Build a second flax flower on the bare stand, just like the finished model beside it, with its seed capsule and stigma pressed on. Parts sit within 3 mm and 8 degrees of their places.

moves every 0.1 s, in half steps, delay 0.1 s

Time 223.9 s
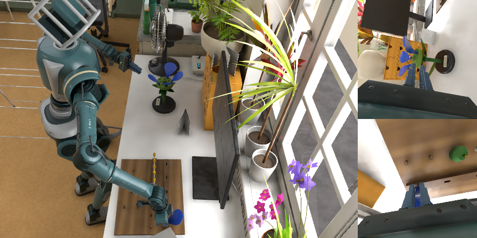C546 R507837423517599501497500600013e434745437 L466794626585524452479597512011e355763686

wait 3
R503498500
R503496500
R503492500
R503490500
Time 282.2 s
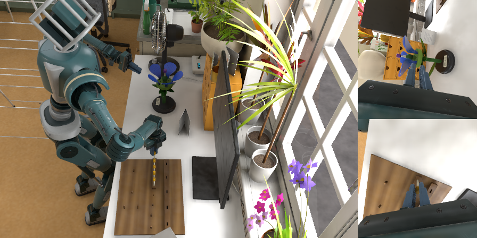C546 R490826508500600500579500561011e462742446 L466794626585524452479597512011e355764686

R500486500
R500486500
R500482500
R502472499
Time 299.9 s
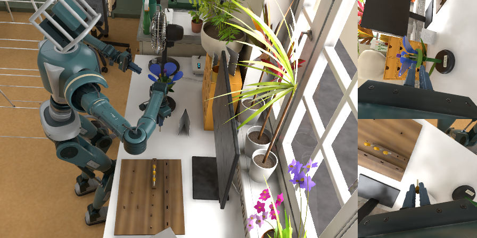C546 R497793531500600499435500576011e477743458 L466794626585524452479597512011e355764687

R506452578502482499500
R501452579502482499500
R501452582500480500500
R501452582500480500500e539476583
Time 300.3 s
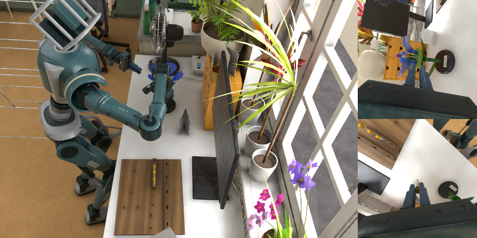C546 R498782549500600500425500567011e490742475 L466794626585524452479597512011e355764686

R498450581500482500500
R498448581500482500500e524454582
R499450583502480499500
R499454583502482499500e509452578
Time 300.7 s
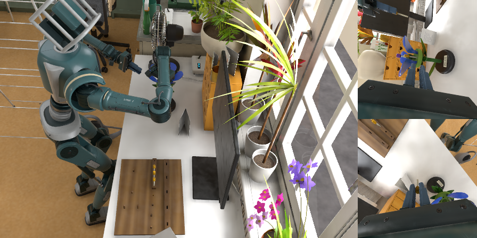C546 R498771567500600499416500555011e497735494 L466794626585524452479597512011e355765687

R498462584501484502500e504450579
R499476588501488502500
R501488594502490499500
R500500597502492499500
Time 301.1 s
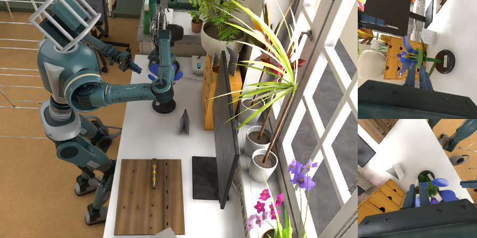C546 R498763586499600499410500544011e498726512 L466794626585524452479597512011e355764687

R499506596502494499500
R498534574502494499500
R500560547
R503570520
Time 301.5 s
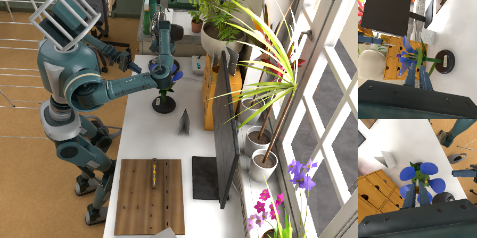C546 R498764604500600499408500540011e496726531 L466794626585524452479597512011e355764686

R504564505
R503554500
R500544500
R501530502
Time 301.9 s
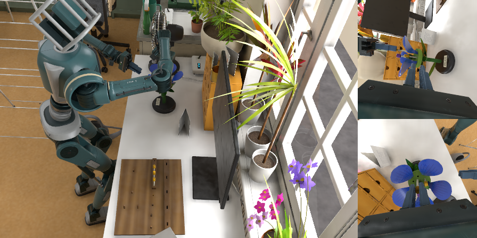C546 R498779608500600500408500539011e497733533 L466794626585524452479597512011e355764686

R501518502
R500508500
hold
R500500500
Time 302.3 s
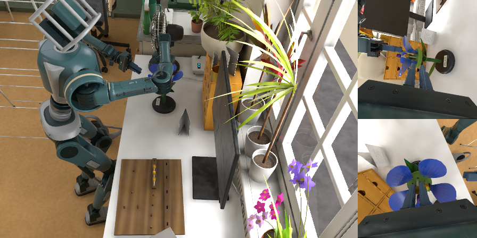C546 R498784608500600500408500539011e497735533 L466794626585524452479597512011e355764687

hold
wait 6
R498504501
R498506501
R498508501
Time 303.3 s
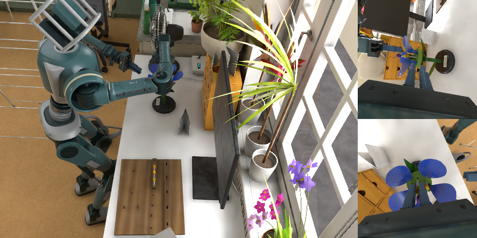C546 R498784609500600500408500539011e497735533 L466794626585524452479597512011e355764687

R500508500
R499508498
R499506498
R500504500
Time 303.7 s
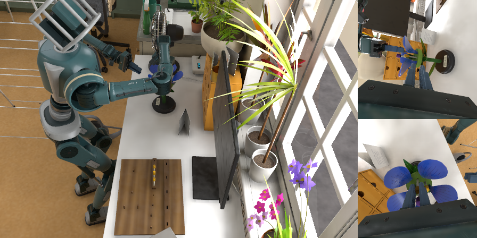C546 R498786609500600500408500539011e497736533 L466794626585524452479597512011e355764687

R500504500
R500504500
hold
R500502500
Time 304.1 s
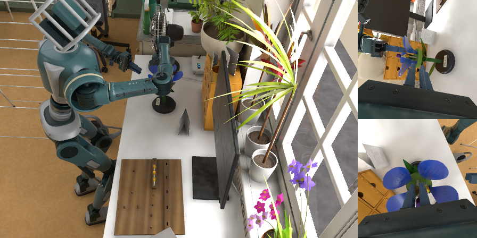C546 R498787608500600500408500539011e497737532 L466794626585524452479597512011e355764687

hold
R500502500
R500502500
R500504500
hold
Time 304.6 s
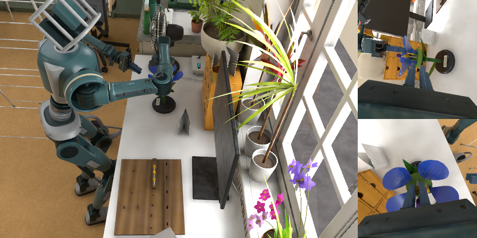C546 R498787608500600500408500539011e497737532 L466794626585524452479597512011e355764687

R500504500
R498506501
R498508501
R500508500
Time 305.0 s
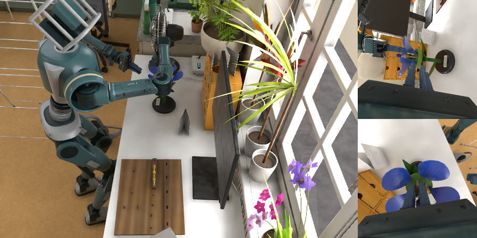C546 R498788609500600500408500539011e497737532 L466794626585524452479597512011e355764687

R500508500
R499510498
R499510498
R502508499
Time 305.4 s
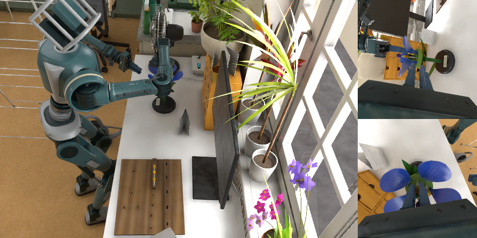C546 R497790608500600500408500539011e497738532 L466794626585524452479597512011e355764687

R503506500
hold
R500504500
R500500500
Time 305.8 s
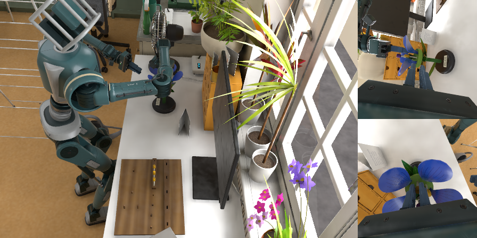C546 R498791608500600500408500539011e497739532 L466794626585524452479597512011e355764686

hold
hold
hold
hold
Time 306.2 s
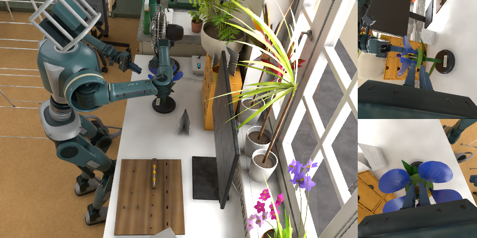C546 R498791608500600500408500539011e497739532 L466794626585524452479597512011e355764686

hold
R500502500500500500514
R500502500500500500511
hold
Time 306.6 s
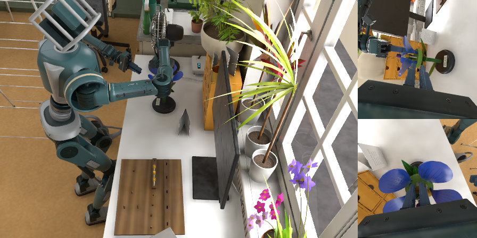C546 R498791608500600500408500539011e497739532 L466794626585524452479597512011e355764687

hold
hold
hold
hold
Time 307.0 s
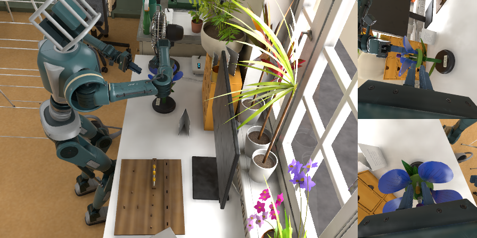C546 R498791608500600500408500539022e497739532 L466794626585524452479597512011e355764687

hold
hold
hold
hold
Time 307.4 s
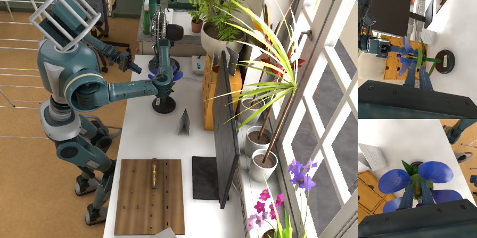C546 R498791608500600500408500539022e497739532 L466794626585524452479597512011e355764687

R500494500
R503486500
R503476500
R502466499
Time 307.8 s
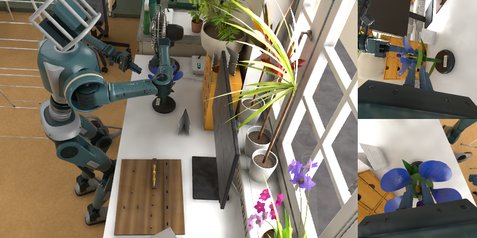C546 R498789608500600500408500539022e497738532 L466794626585524452479597512011e355764687

R500452500
R499442498
R500434487500504500500
R503434470500512500500
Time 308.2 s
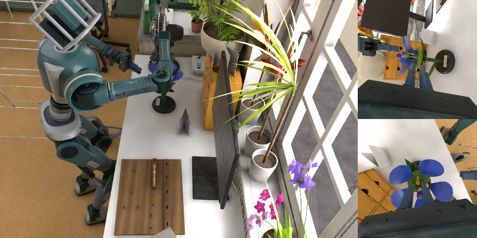C546 R498780608500600500408500539022e497733532 L466794626585524452479597512011e355764687

R502460443498522501500
R503490420498528501500
R501502407500532500500
R497506402500534500500
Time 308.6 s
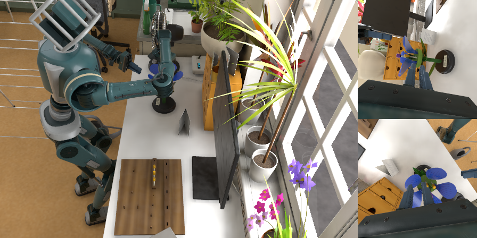C546 R499771594500600500416500555022e498729522 L466794626584524452479597512011e355764687

R493514403498534501500
R492524409498532501500
R492530409498530501500
R493532410498526501500
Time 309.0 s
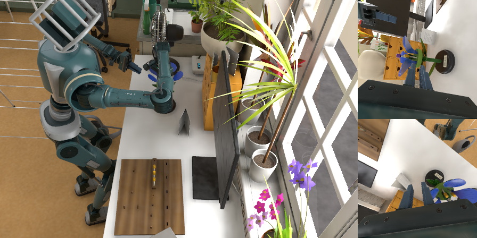C546 R497775573500600500433500574022e498732501 L466794626584524452479597512011e355764687

R496534411500526500500
R496536408500528500500e465512406
R495536406498528501500
R493534408498526501500
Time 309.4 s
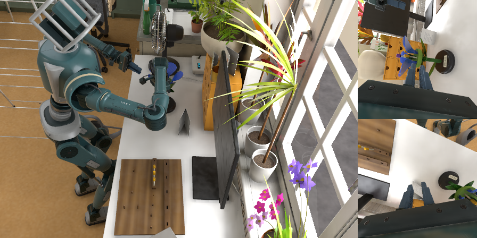C546 R496782553500600500449500586022e492736480 L466794626584524452479597512011e355764687

R492532409498526501500
R493528413500526500500
R493530413500526500500
R491530412500526500500
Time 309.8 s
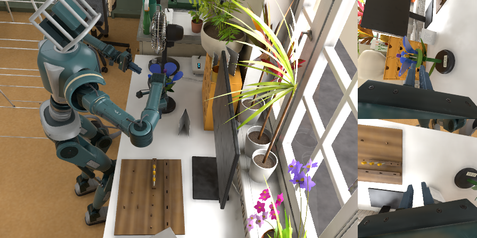C546 R494789533500600500468500595022e480739461 L466794626584524452479597512011e355764687

R493530413498526501500
R495530409498528501500
R496530411500528500500
R495528414500526500500
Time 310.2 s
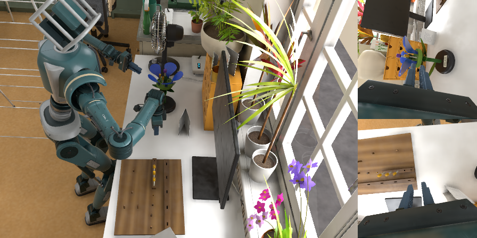C546 R493795515500600500485500599022e463739446 L466794626584524452479597512011e355764687

R494530415499526498500
R493536418500526500500
R496550431500522500500e447496482
R499562448500516500500
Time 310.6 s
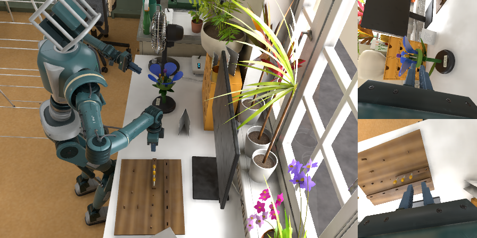C546 R491804494500600500507500600022e445736438 L466794626585524452479597512011e355764687

R500566473500508500500
R500562490
R500550500
R501536504
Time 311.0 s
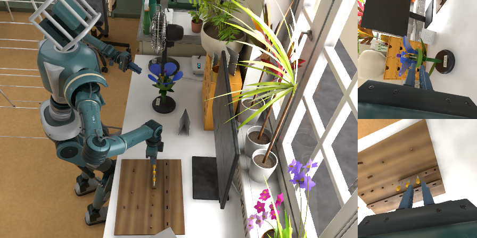C546 R491816489499600501513500599022e443736438 L466794626585524452479597512011e355764686

R501524502
R501518502
R500510500
R500502500
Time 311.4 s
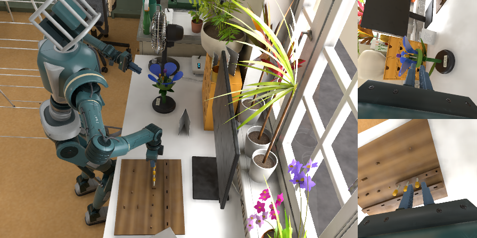C546 R491823490500600500513500599022e446736439 L466794626585524452479597512011e355764686

hold
hold
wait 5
R500504500
R502510499
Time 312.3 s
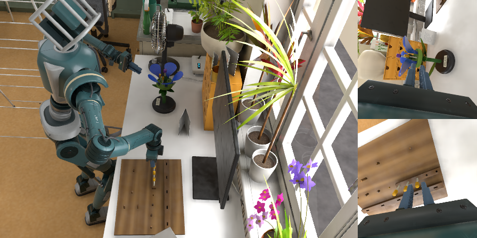C546 R491823490500600500513500599022e446736439 L466794626585524452479597512011e355764686

R502516499
R500520500
R500522500
R500520500
